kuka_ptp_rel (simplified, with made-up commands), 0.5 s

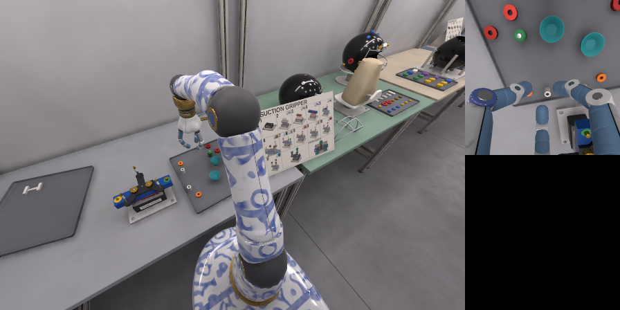R joints 11 27 13 84 -6 70 -138, 557 -18 150, -1 0 -100, -77 64 1, 32, tips 0 -24 146, 21 12 146, -21 12 147. Torso joints 513. Base. Head -30 47. Camera 9 111 657, 59 -34 -73, -50 -87 0

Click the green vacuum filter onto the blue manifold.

PTP_REL {A1 6.62, A2 8.76, A3 1.28, A4 -2.83, A5 -3.13, A6 -5.75, A7 -18.98}
GRIP(32.1)
